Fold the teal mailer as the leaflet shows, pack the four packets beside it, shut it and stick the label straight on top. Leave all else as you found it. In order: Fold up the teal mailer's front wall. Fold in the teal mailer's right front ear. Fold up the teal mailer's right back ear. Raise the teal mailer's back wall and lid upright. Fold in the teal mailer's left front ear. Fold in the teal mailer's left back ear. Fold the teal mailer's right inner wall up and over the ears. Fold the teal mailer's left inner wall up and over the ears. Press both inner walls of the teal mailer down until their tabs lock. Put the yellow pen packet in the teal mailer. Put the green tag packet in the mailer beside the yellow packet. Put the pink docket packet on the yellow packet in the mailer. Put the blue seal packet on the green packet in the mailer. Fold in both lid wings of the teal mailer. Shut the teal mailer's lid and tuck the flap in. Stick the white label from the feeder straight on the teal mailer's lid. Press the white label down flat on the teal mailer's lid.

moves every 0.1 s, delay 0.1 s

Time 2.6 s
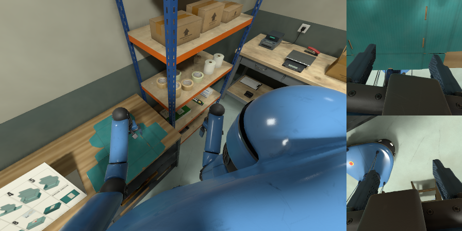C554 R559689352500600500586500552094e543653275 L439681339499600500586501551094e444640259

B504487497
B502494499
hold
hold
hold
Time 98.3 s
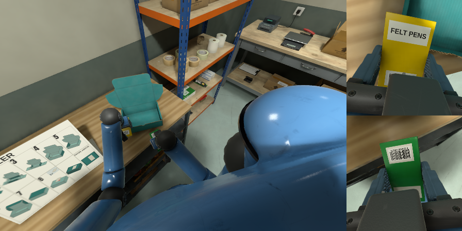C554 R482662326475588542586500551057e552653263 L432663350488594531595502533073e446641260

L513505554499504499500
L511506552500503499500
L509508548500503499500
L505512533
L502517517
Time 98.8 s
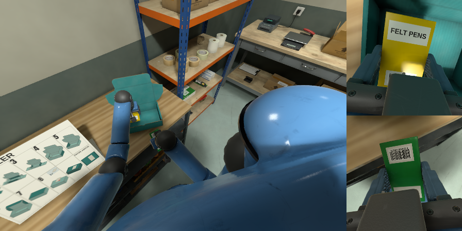C554 R482662326475588542586500551057e552653262 L438668376491595529596501527073e447625279

L501529506
L500539501
L499539499
L499532500
L500522500
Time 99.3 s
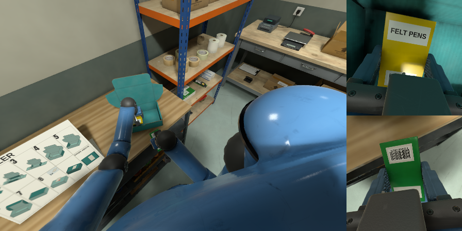C554 R482662326475588542586500551057e552653263 L438686378491595530596501527073e447624280

L500513499
L500506499
hold
hold
hold
L499501499499500500514
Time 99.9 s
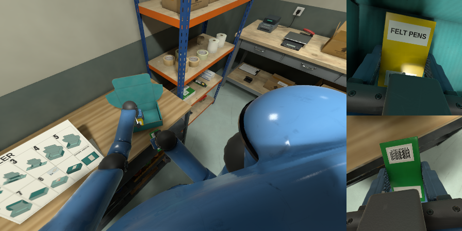C554 R482662326475588542586500551057e552653263 L438689378491595530596501527073e447624281

L499501499499500500511
hold
hold
L501489500
L501466500
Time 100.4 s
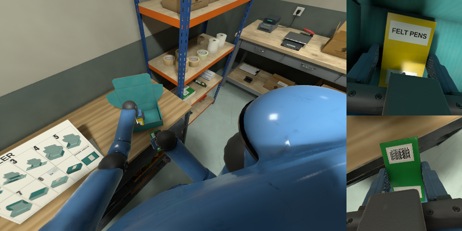C554 R482662326475588542586500551057e552653263 L438687377491595529596501527084e447624281

L500449499
L499447496
R496500511499502499500 L498458492501500500500
R488502531497504498500 L495475488501499501500
R483503545495506498500 L488490476502497501500
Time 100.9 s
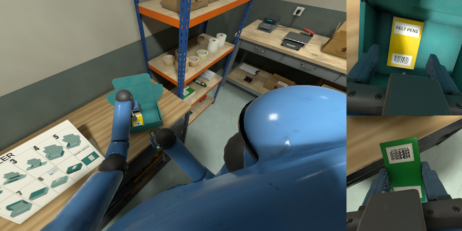C554 R479662332478589540587500549057e545653268 L437665374490595531596501528084e446627279

R482503549494506498500 L480496459503494501500
R482502548495506498500 L475498445504492502500
R483502548495506498500 L474496439505492503500
R484502549495506498500 L473495437506492503500
R484502549495506498500 L473496438505492502500
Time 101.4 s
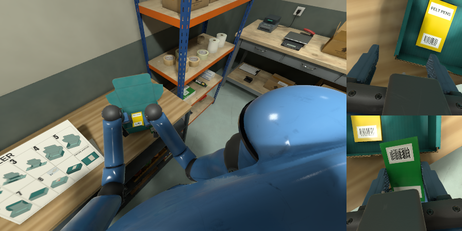C554 R471664356485593533592501539057e528651284 L426663349483592536592502539084e445641259

R483502548495507498500 L474497443504492502500
R482502548495507498500 L477497451504493502500
R484503542496505498500 L482498462503495502500
R490508528498503499500 L489498475502496502500
R495518515499502500500 L495498486
